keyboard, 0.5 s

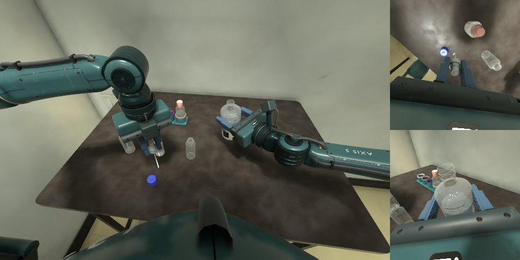R 110 317 389, -53 17 83, 80 -22 56, 64. L -113 318 253, 0 100 0, 84 0 54, 22. Base. Head 5 45. Camera 441, 0 71 71, 100 0 0

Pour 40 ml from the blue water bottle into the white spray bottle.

R> a15 r3 s2 i6 q2 l8 x10 L> x22
